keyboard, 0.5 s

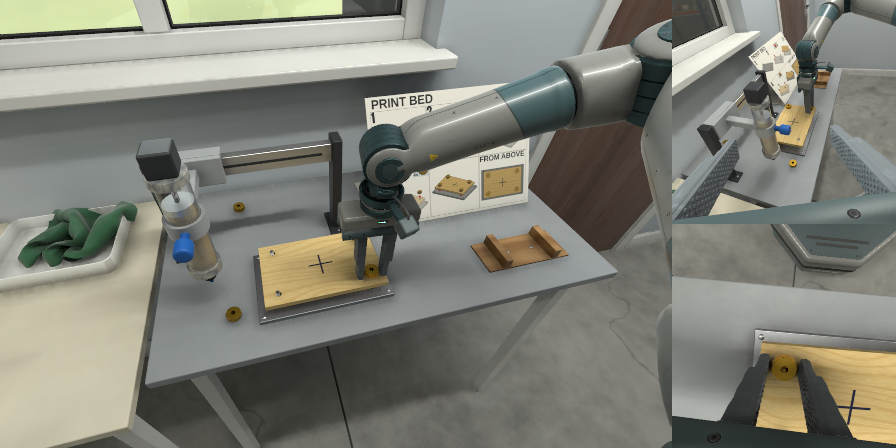R 70 515 404, 0 100 0, -98 0 -19, 35. L -385 182 181, 71 44 55, 62 0 -79, 110. Base. Head -14 44. Camera 573, 0 70 72, 100 0 0

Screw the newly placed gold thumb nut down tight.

R> q36
